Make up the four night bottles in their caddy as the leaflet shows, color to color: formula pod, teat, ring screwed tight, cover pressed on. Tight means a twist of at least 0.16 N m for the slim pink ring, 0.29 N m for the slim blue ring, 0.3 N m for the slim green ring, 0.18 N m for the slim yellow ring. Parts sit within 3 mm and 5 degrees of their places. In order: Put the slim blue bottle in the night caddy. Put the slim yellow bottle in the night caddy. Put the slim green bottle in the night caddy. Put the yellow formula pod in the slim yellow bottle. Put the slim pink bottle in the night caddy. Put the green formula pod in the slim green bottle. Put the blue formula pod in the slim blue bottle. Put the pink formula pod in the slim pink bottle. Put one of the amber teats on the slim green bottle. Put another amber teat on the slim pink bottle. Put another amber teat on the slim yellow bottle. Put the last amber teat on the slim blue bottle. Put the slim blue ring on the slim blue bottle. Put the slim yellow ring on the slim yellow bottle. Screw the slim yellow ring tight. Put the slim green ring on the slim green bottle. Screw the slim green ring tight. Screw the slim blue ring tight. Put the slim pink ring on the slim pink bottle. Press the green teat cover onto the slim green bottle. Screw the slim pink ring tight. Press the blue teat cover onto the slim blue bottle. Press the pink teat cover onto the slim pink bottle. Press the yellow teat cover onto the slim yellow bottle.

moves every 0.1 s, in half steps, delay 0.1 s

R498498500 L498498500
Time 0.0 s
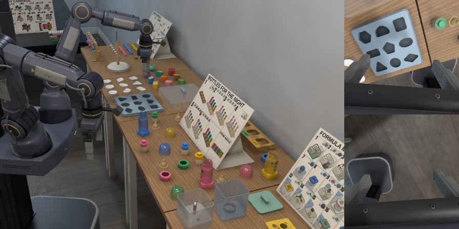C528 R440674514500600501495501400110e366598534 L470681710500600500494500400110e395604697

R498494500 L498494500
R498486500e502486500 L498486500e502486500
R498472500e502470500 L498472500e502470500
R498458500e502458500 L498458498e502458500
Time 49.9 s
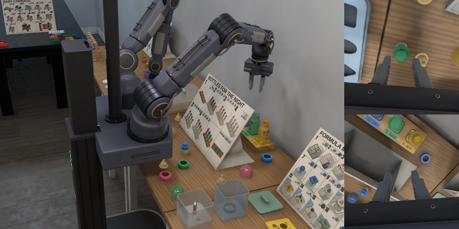C528 R591663620502600504589500453034e544582558 L483717678500600500553500415038e495581677

R395504477504446500500
R393502480504448500500
R389498480506448501500
R387500478506446501500
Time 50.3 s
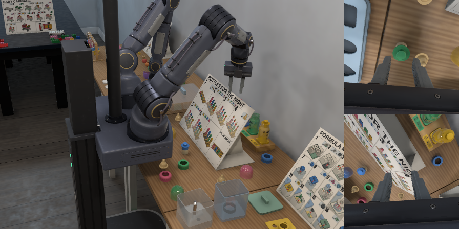C528 R568664615501600507600500491034e536573547 L483717678500600500553500415038e495581677

R386504474504446502500
R388504474504446504500
R393508476504448504500
R403530477504454504500
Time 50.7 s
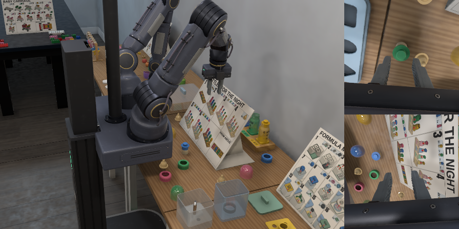C528 R545665611496599510595500530034e528568539 L483717678500600500553500415038e495581677

R417556479504462504500
R436578485502470504500
R451590489502478502500
R467592492500488500500
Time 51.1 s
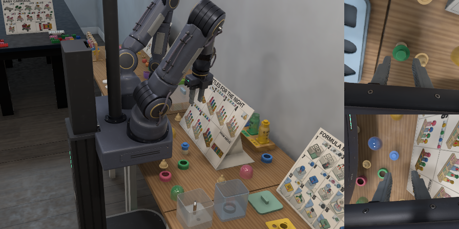C528 R527676607491599511582501557034e529569539 L483717678500600500553500415038e495581677

R479588490500492500500
R485588492502494500500
R487590495502496500500
R492592499
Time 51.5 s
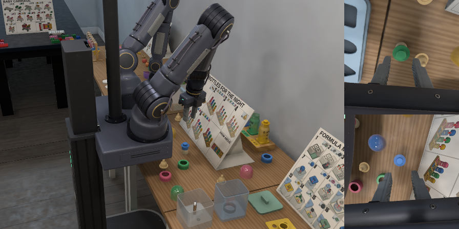C528 R522695605490599511578501563034e537575553 L483717678500600500553500415038e495581677

R496588498500498500500
R498566496
R496544496
R496522496
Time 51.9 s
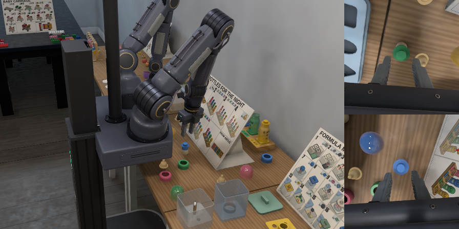C528 R521713605489599511577501564034e540583573 L483717678500600500553500415038e495581677

R498506498
hold
hold
R500512498 L498512498
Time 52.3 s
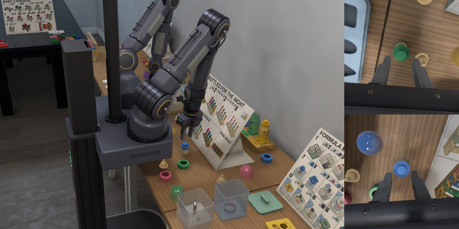C528 R521716605490599511577501564034e538584579 L483717678500600500553500415038e495581677

R500526498 L498524498
R496534500 L498534498
R494532501 L498534498e552548498
R496528500 L498530498e544544497
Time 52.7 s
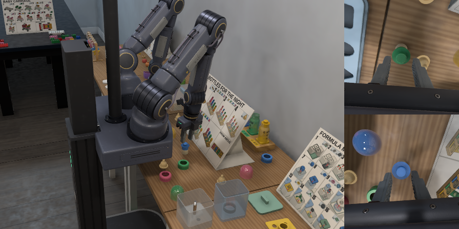C528 R521721605490599511577501564034e535586587 L483721678500600500553500415038e502587677

R498524500 L500524498e530536501
R498514500 L500514498e516520502
Le506508499
L500498498500500498500
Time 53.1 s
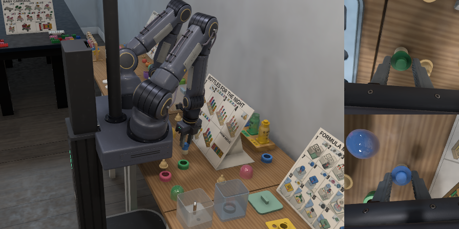C528 R520726606490599511577501564034e530590596 L483727678499600500553500415038e509594677

R500500498500500500480 L500498498500500498476
hold
hold
hold
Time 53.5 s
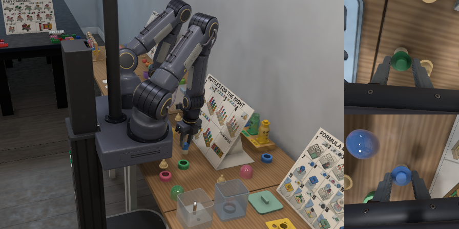C528 R520726605490599511577501564034e530590596 L483727678500600500553500415038e509594677

hold
hold
R498498498
R498492498500500500493 L500492498500500500493
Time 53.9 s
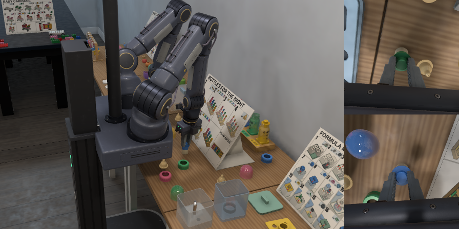C528 R520726606490599511577501564020e530590596 L483727678500600500553500415020e509594677

R498480498500500500504 L500480500500500500504
R498460498 L500458498
R500444498e555470393 L498442498
R502444498e551478396 L498442496
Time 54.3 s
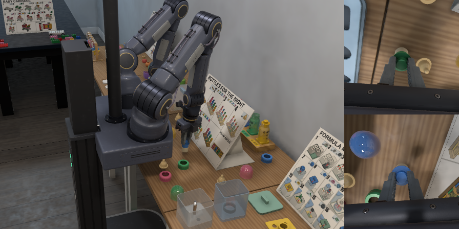C528 R520722606490599511577501564020e534587588 L484722678500600500553500415020e503588677

R502456498e534486422 L498454498
R500476498e516494460 L500474498
Re506500485
hold
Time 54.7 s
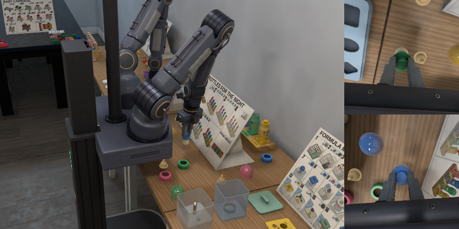C528 R521712606490599511577501564020e541583572 L483713678500600500553500415020e488576677

hold
hold
hold
R498474498 L515486494
R500446500 L537472488
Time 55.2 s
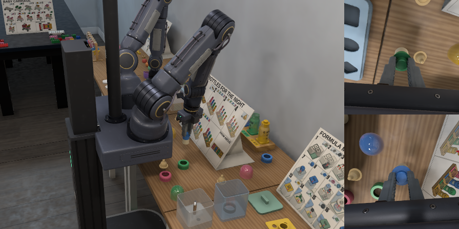C528 R521713606490599511577501564020e541583572 L483713678500600500553500415020e488576677

R502420500 L558458479
R504404502 L574452476
R504392502500502500500 L584448475
R506390501 L584450475
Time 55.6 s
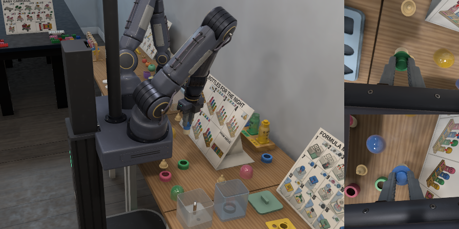C528 R521697606490599511577501564020e539576555 L495705674500600500553500415020e478570675

R509388507500504500500 L584446477
R513386513500506502500 L586444476
R522388516500508502500 L580446479
R534394520500510500500 L574450478
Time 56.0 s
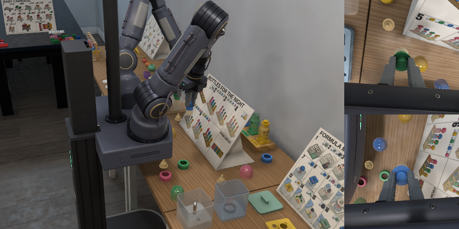C528 R523674607490599511579500562020e529569538 L513694669500600500553500415020e474567672

R552414536500516500500 L556462482
R568438553500520500500 L537476490
R579466564500526500500 L520490496
R582488565500528500500
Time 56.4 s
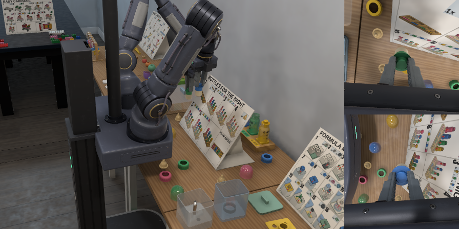C528 R534655615491599512585501553020e526568536 L526686666500600500553500415020e476567670

R584498569500528500500
R582500567500528498500
R584502567502528498500
R586502565502528498500
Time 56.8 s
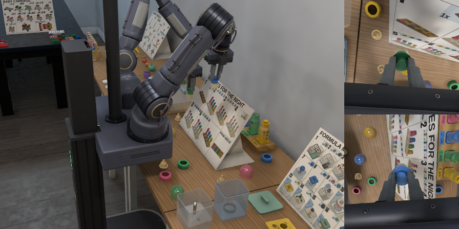C528 R552654629493599513594502535020e536573549 L526686666500600500553500415020e476567670

R590502567502528498500
R592500568500528498500
R592500568500528498500
R590502569502528498500
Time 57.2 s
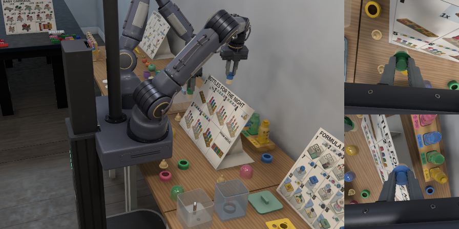C528 R571654643496599514599502515020e543582564 L526686666500600500553500415020e476567670

R582514565502526498500
R571532561502524498500
R556558548500520498500
R544578533500516498500
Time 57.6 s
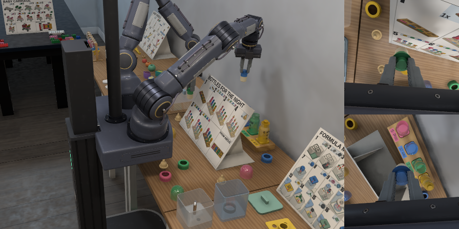C528 R588658657499599515600502496020e547597582 L526686666500600500553500415020e476567670

R530588521502510498500
R523594511502506498500
R513588505
R504578500500502500500e514542502
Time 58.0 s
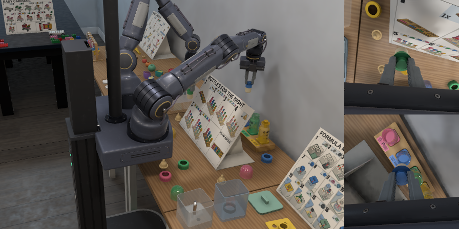C528 R596676663501599515599501488020e550610590 L526686666500600500553500415020e476567670

R500562498
R498548498
R498524498
hold
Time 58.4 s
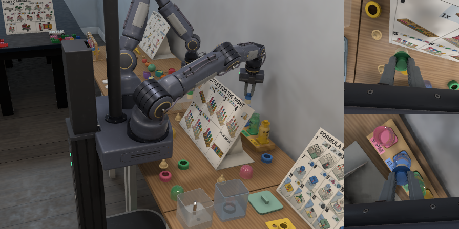C528 R597690663501599515599501487020e552617591 L526686666500600500553500415020e476567670

hold
hold
hold
R500514498
R500532500
